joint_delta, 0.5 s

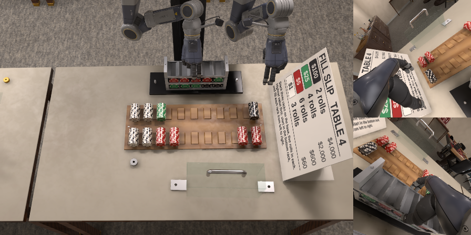R joints -5 3 -67 119 -33 -105 59, 274 29 124, 0 0 -100, 100 1 0, 69, tips 16 6 124, 24 90 125, 7 90 125, -10 42 56, -22 42 51. L joints 10 8 21 137 17 -111 -21, 349 285 212, 0 0 -100, -100 0 0, 82, tips 15 2 125, 24 -95 125, 7 -95 125, -10 -40 66, -21 -39 60. Torso joints 683. Base. Camera 1061 -5 1303, -43 -3 -90, -1 100 -3

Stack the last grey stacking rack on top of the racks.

R502492501497495509499485t502532496i499484500m499483498r500500500l500500500 L500500500500500500500501t500500500i500500500m500499500r500500500l500500499 B500500500
